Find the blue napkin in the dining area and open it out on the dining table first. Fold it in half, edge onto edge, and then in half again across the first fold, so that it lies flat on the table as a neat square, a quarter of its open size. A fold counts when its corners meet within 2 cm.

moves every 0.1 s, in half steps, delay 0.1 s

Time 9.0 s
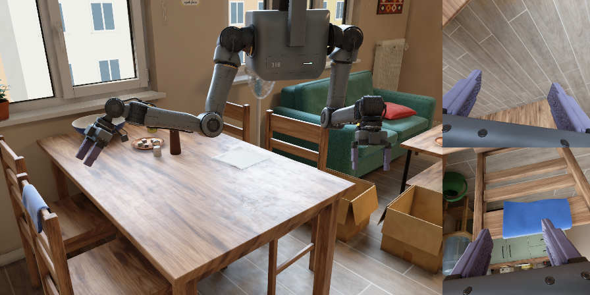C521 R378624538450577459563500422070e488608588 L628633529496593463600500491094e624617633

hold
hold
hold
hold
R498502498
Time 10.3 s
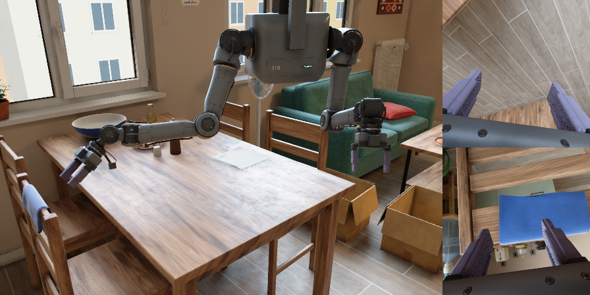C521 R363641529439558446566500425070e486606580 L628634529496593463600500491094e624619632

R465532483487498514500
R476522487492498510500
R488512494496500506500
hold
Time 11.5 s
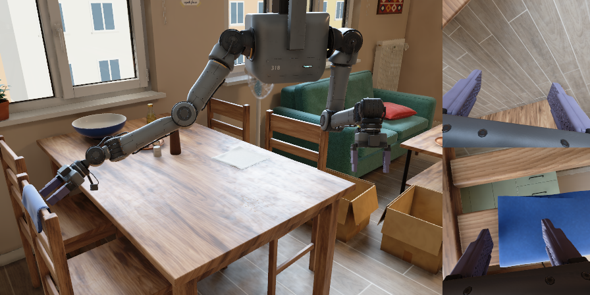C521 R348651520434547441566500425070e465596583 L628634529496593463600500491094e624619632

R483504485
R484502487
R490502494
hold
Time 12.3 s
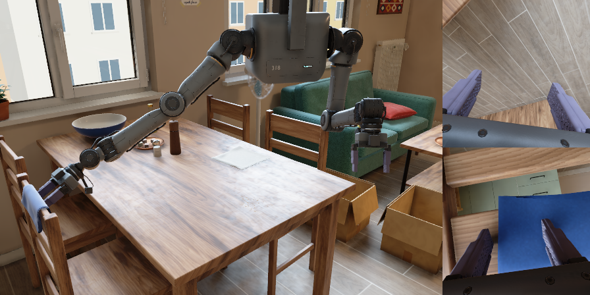C521 R344652517434547442566500425070e453587585 L628634530496593463600500491094e624619632

R498496496500498500460
R496494496500498502460
hold
R496494498500498500460
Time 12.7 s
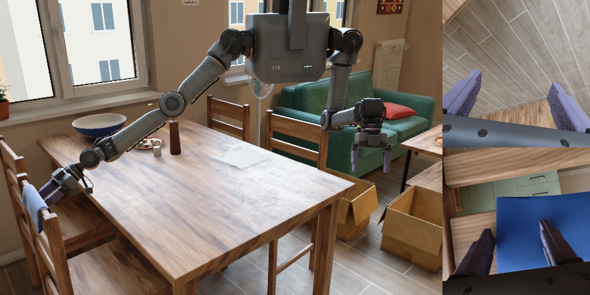C521 R344652517434547442566500425057e453587584 L628634530497593463600500491094e624619632

R496494498500498500490
R496496498498500502490
R494496500498500502490
R494496500500500500490
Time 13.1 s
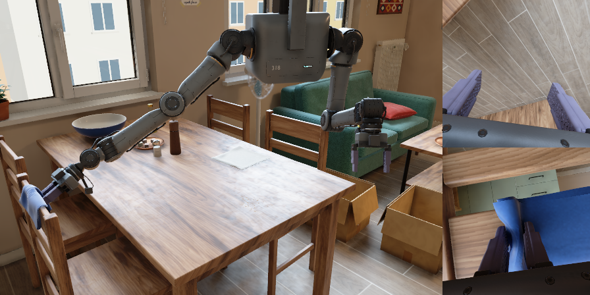C521 R344652517434547441567500425025e453587585 L628634530497593463600500491094e624619632

R494496500500502500490
R496496500500502500490
R496496498500500500490
R494494500500500502492
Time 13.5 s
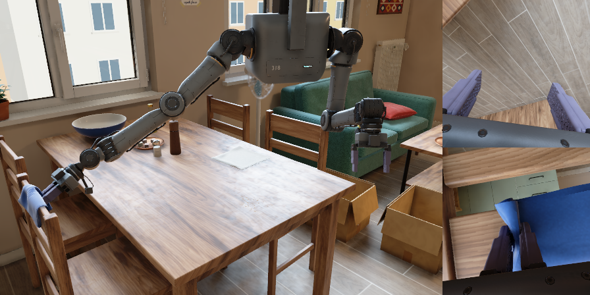C521 R344652517434547441567500425015e453587585 L628634530496593463600500491094e624619632

R494494500500500502493
R496496498500500500493
hold
hold
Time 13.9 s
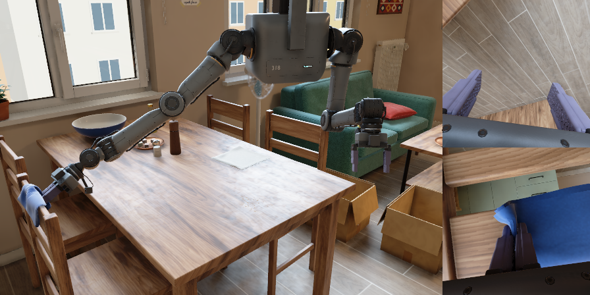C521 R344652517434547441567500426007e453587585 L628634530496593463600500491094e624619632

hold
hold
hold
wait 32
R504480502500504500500
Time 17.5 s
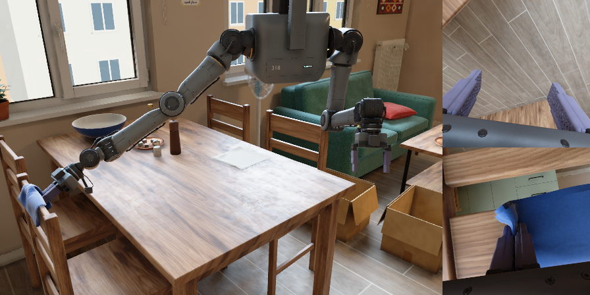C521 R344652517435547441567500426007e453587585 L628634530496593463600500491094e624619632

R512462508
R528452511502504496500e579546467
R533442515504506494500
R537430515506506494500
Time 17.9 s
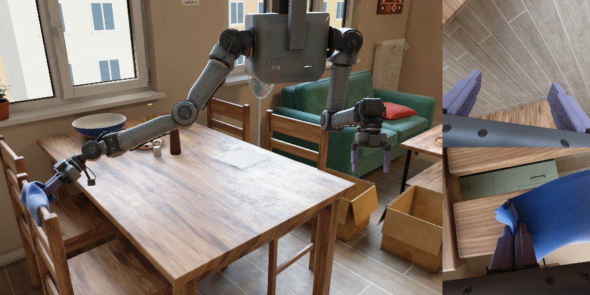C521 R348643519434549444565500424007e465595580 L628634530497593463600500491094e624619632

R542424514506504494500
R544418512506502492500
R546418510508500490500
R552420508508500488500
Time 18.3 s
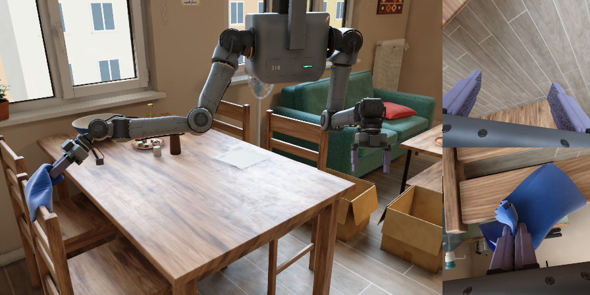C521 R357626522435556448563500422007e479600576 L628634529497593463600500491094e624619632

R562426508508500488500
R572438509510500488500
R582450509510500488500
R588456509511500486500
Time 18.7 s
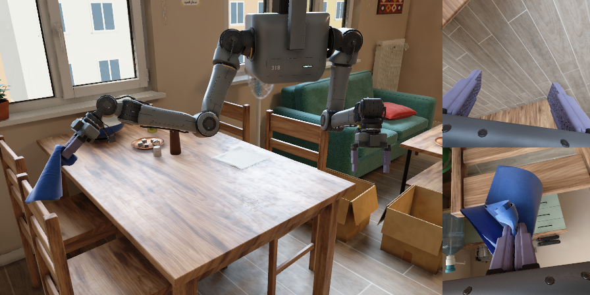C521 R371611524440565452563501422007e484604578 L628634529496593463600500491094e624619632

R590460507509500486500
R586462507508500488500
R584464507508498488500
R570472505508498490500
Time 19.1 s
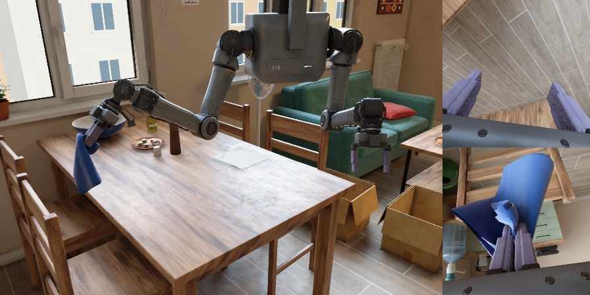C521 R391602526446573457563500422007e483610590 L628634529496593463600500491094e624619632

R552482504506500492500
R528490503
R510496500
hold
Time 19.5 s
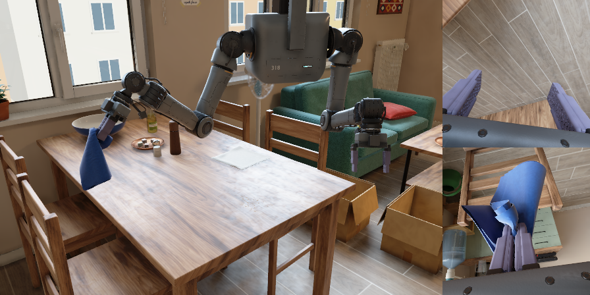C521 R400599527449576460563500422007e477610599 L628634529496593463600500491094e624619632

hold
hold
hold
hold
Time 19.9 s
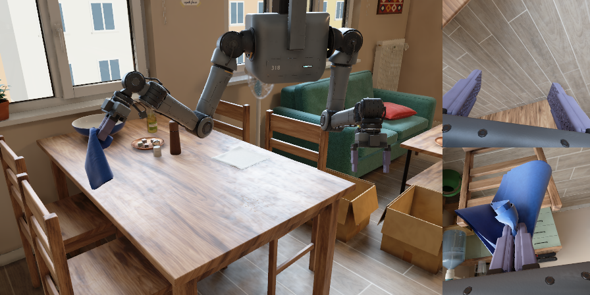C521 R400599527450576460563500422007e477610599 L628634529496593463600500491094e624619632

hold
hold
hold
hold
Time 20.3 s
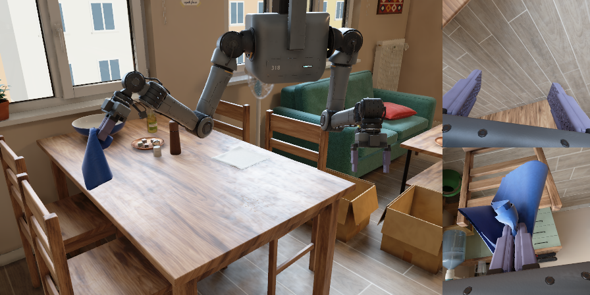C521 R400599527450576460563500422007e478610599 L628634529496593463600500491094e624619632

hold
R522500489500496500500 L500500500500500500460
R547500478502492500500 L500500500500500500460
R569500465502490498500 L500500500500500500460
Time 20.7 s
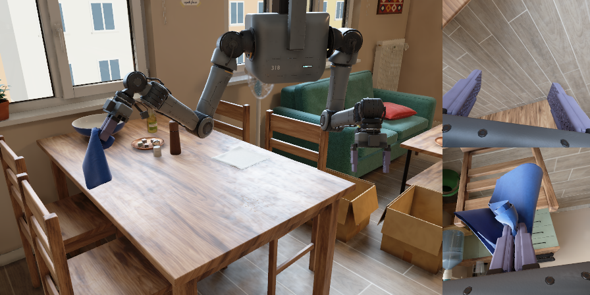C521 R403599525451577459564500424006e478610599 L628634529496593463600500491094e624619632

R586500457502486498500 L500500500
R594500452502484498500
R598502450502484498500 L500500500500500500460
R600502450502484498500 L500500500500500500460
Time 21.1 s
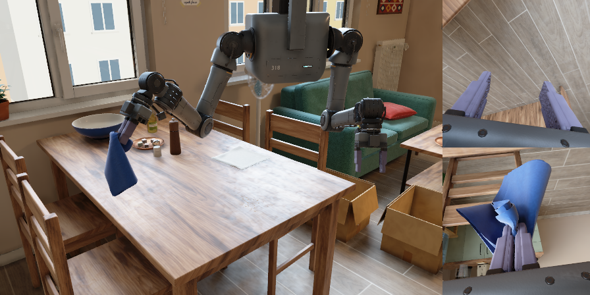C521 R423599515456578455572501431006e477611602 L628634529496593463600500491063e624619632

R600502452502482498500e492496492 L500500500500500500471
R598500450502482498500
R600500450502484498500
R600500450502484498500
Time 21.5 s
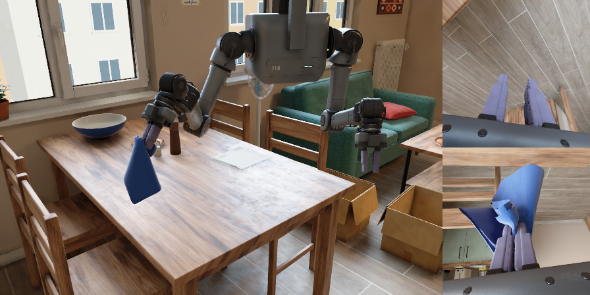C521 R445599504462579452580502440006e475610601 L628634530497593463600500491026e624619632

R600500450502482496500
R600500450502482496500
R600500450502484498500
R598500452502484498500
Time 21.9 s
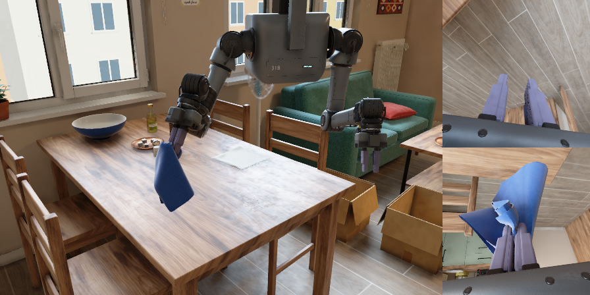C521 R467600493470581449587501451006e476608594 L628634529497593463600500491026e624619632

R598500454500484498500
R602502454502482498500 L502498500
R602502458502482498500 L504498502
R603504464502484496500 L506498502
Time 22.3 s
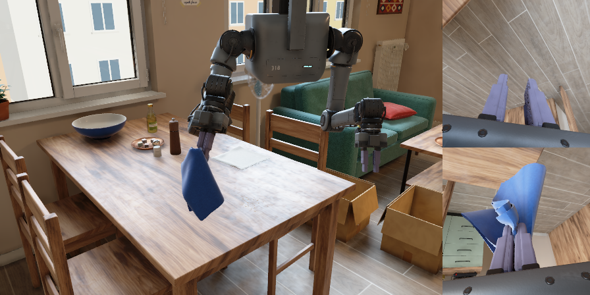C521 R489600483477582447593502462006e481606584 L628634530497593463600500491026e624619632

R607506472502484498500 L508498504
R609506482502482498500 L512496504498500500500
R609506488502482498500 L514494505
R610508496502482498500 L518492507498502500500
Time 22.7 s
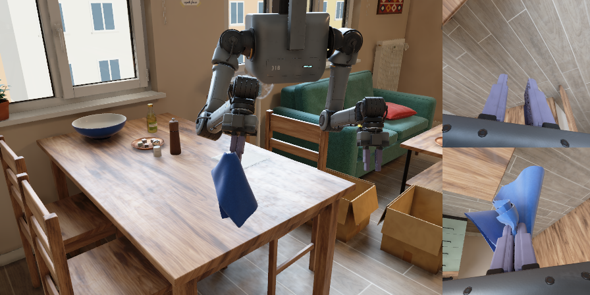C521 R513601478485583446597501474006e490605576 L630633530497592462600500491026e623619633

R610508504502482498500 L520490507
R608510512502484500490 L522490509498500500500
R607510518502484500500 L526490509
R607512522504484498500 L528490509498500500500
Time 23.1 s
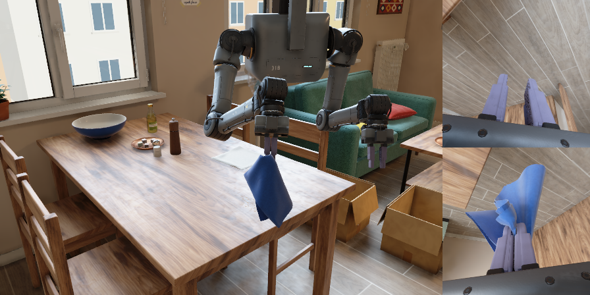C521 R537603479492584446599501487005e498604572 L635631532496592461599500490026e620619634

R607512522504484498500 L528490509496500500500
R607512524502484500500 L526490511e494498506
R607510524502484500500 L526488511498500500500e504500504
R607510524502484498500 L528488511498500500500e504500502
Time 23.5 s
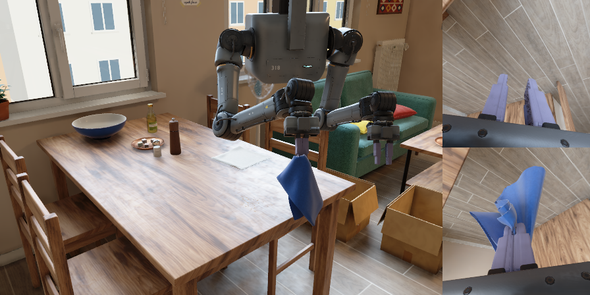C521 R561606485498585448600501499004e507603569 L641629534496591459599500490026e617618634

R607512524502482498500 L528490509498500500500e504502502
R603512524502484500500 L526490509498500500500e504502500
R595510522502486500500 L524490509498500500500e506502500
R575506517502488498500 L520492507e506500500
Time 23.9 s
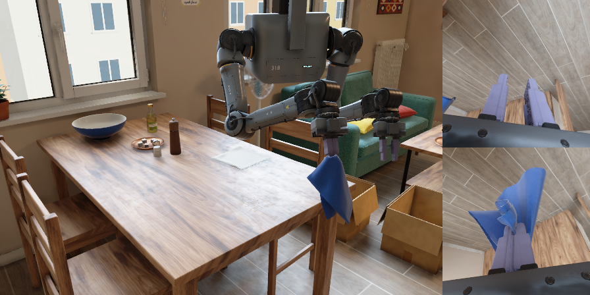C521 R585608490505586449599501511004e518602568 L647626537496590457599500490026e617618634

R552504512502492498500 L514494505498500500500e506500500
R526504507
R506502502500498500500
L500500500
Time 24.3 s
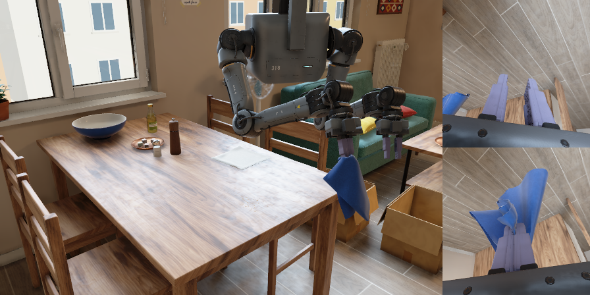C521 R594609492507587451599500516004e525601568 L649625537496590456599500490026e618618634

hold
hold
hold
Le512502502
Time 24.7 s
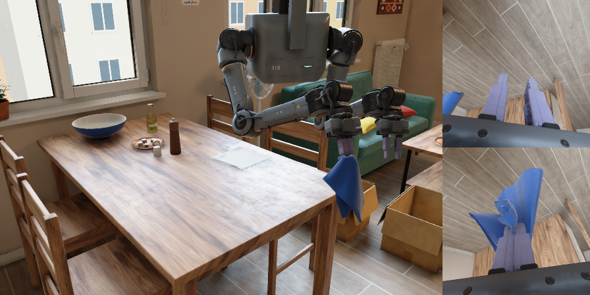C521 R594609492508587451599500516004e525601568 L649625537496590456599500490026e618618634

Le524504505
Le526504505
hold
hold
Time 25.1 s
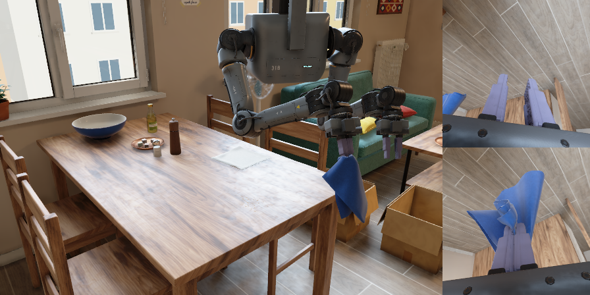C521 R594609492508587451599500516004e525601568 L649625537496590456599500490026e622619635

hold
B500501497
B501502491
B502503482
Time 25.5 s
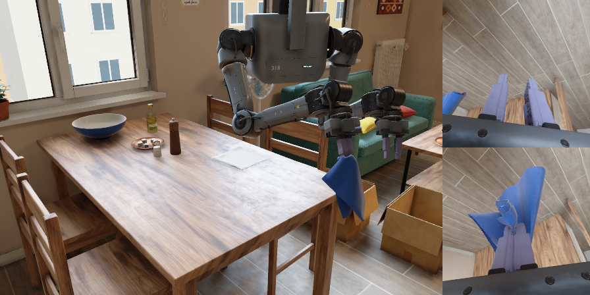C521 R593609492507587450599500515004e525601568 L649625537495590456599500489026e622619635

B503504472
B504505463
B504506456
B505507449
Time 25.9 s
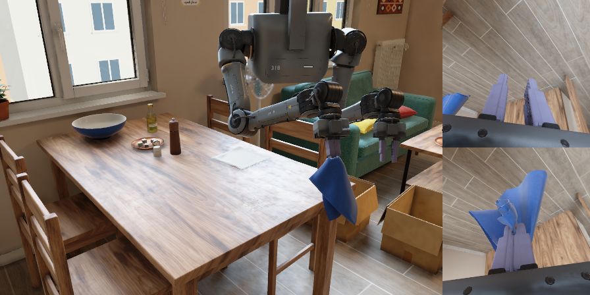C521 R581609489503587450600500506004e522601571 L641625529491590457598500480026e624619630

B506508442
B507509435
B507510431
B507511427
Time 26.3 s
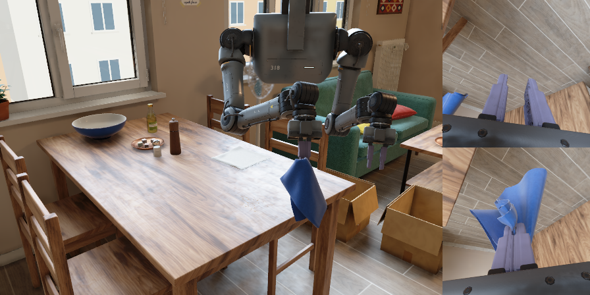C521 R557609487494587450599500487004e514601579 L623625515483590459592500462026e625619618

R502500500 B508511424
B508511422
B508511420
B509511420
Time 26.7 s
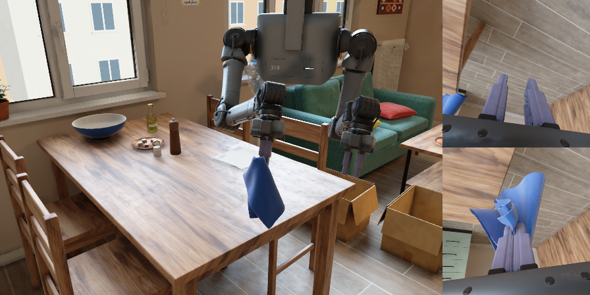C521 R527609492482587453593500464004e507601590 L598625503474590464581500441026e624619603

B509511422
B508511424
B507510427
B507510431
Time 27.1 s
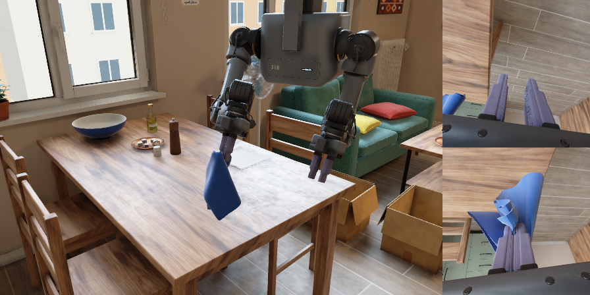C521 R499609503471587459582500443004e502601604 L570625497467590472564500423026e619619588

B506509437
B506508444
B505507450
B504506457
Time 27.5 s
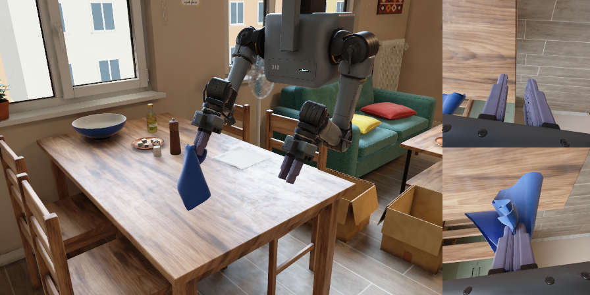C521 R478609517464587465570500429004e501601616 L547625498462590478549500413026e612619577

B503505465
B503504474
R500500500 B502503483
B501501492
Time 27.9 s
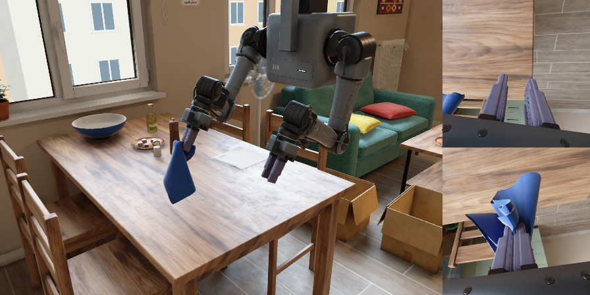C521 R469609525461587469563500422004e502601622 L535625500460590482540500408026e608619571

hold
hold
hold
hold
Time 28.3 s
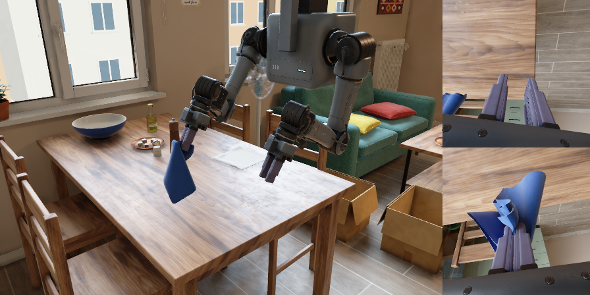C521 R468609526461587469562500421004e501601623 L535625500460590483539500408026e607619571

hold
hold
hold
hold
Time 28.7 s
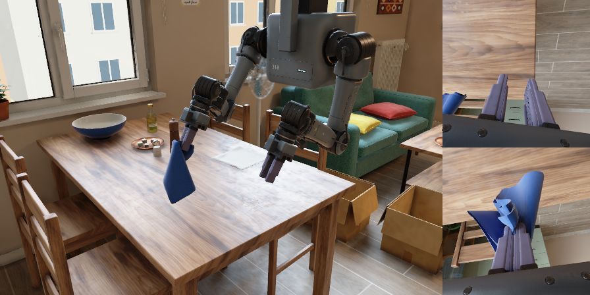C521 R468609526461587469562500421004e501601623 L535625500460590483539500408026e607619571

hold
hold
hold
hold
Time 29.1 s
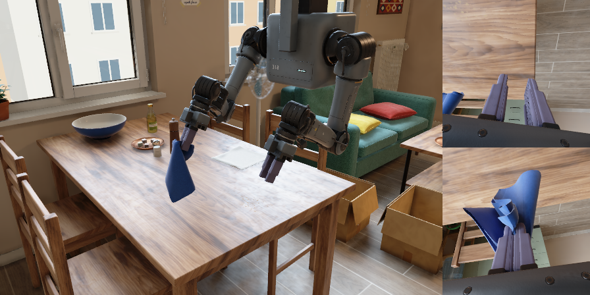C521 R468609526461587469562500421004e501601623 L535625500460590483539500408026e607619571

hold
hold
hold
hold
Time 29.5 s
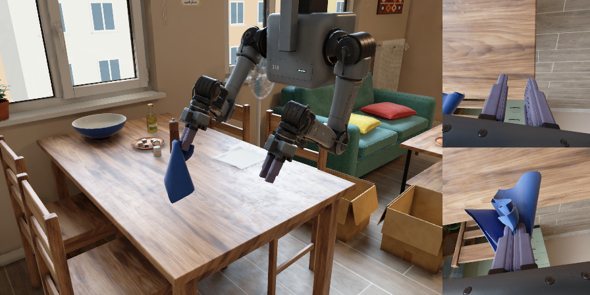C521 R468609526461587469562500421004e501601623 L535625500460590483539500408026e607619571

hold
R502500500500502500500
R510502502496510500500
R520504503492518500500
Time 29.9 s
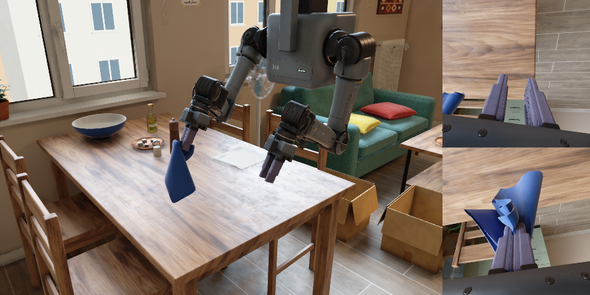C521 R469609526460586469561500420004e501601623 L535625500460590483539500408026e607619571

R530506503488526500500
R536508505486530497500
R540510506486532497500
R540510506486534497500
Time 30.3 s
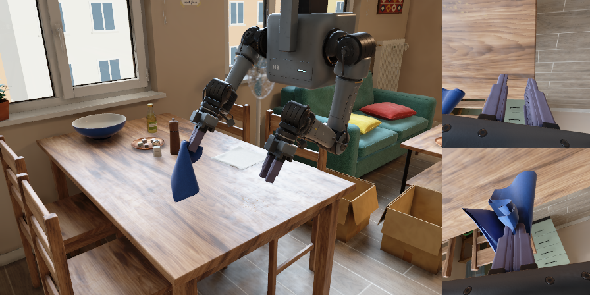C521 R477611527454584471540490409004e496599626 L535625500460590483539500408026e607619571

R538508505486534497500
R538508505486532497500
R540510506486532497500
R540510506486532497500
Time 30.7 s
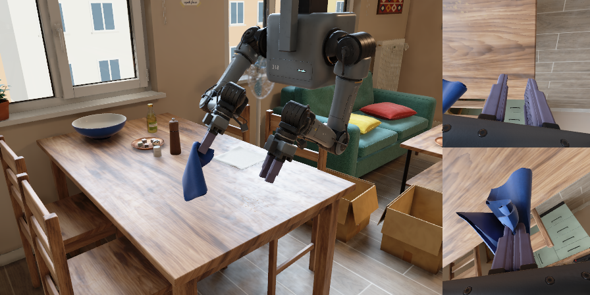C521 R484613529449582473519481404004e492595625 L534625500460590483539500408026e607619571

R540510506486534497500
R538510505486534497500
R538508507486532497500
R540508508484532497500
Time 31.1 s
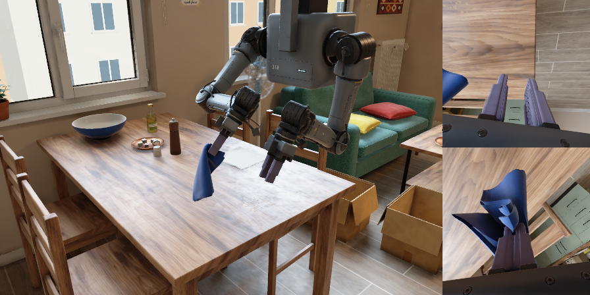C521 R493615530443580478494470405004e489590620 L535625500460590483539500408026e607619571

R540510508484534497500
R540510508486534497500e511490474
R536512507488532498500e524518493
R532516511490530498500e539548516
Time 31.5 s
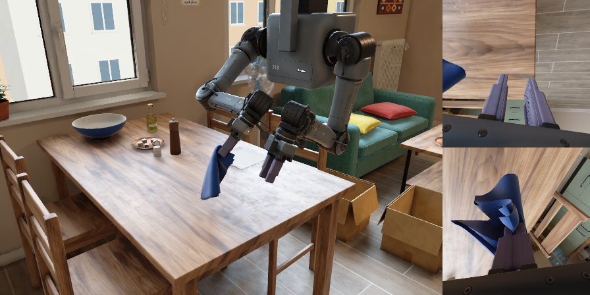C521 R502617532440578484471460413004e489586614 L535625500460590483539500408026e607619571

R513530525492522494500e533552533
R489548538498514492500e508540546
R470556545504508490500
R466556543506502490500
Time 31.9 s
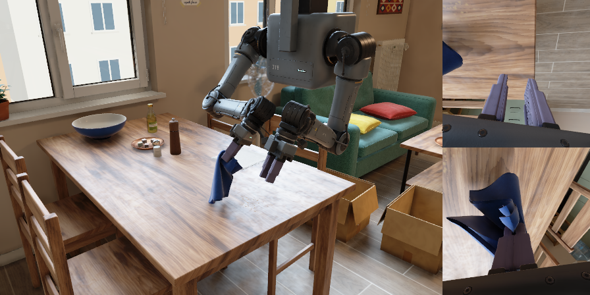C521 R502626538442581491456459420004e495595621 L535625500460590483539500408026e607619571

R464554539504500490500
R463554537504500488500
R463552535505498486500
R463550531505498486500
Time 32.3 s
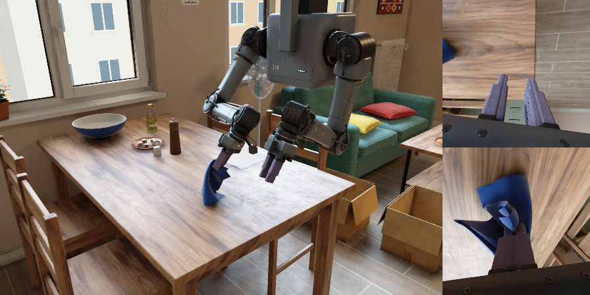C521 R494638547449586494453467418004e495602633 L535625500460590483539500408026e607619571

R461548529505498484500
R461548527505498484500
R463546527503498484500
R465542525503498484500
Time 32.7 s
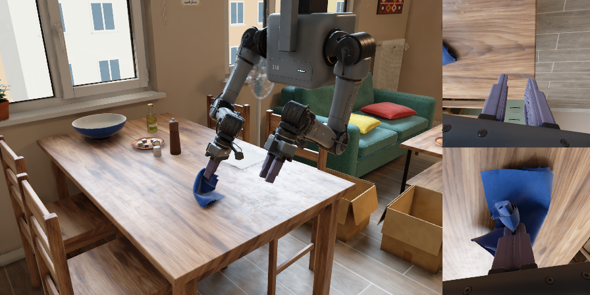C521 R486649553460592497451476416004e501609643 L535625500460590483539500408026e607619571

R469536521505498484500
R473528517505498486500
R473526517505500484500
R475524517507500484500
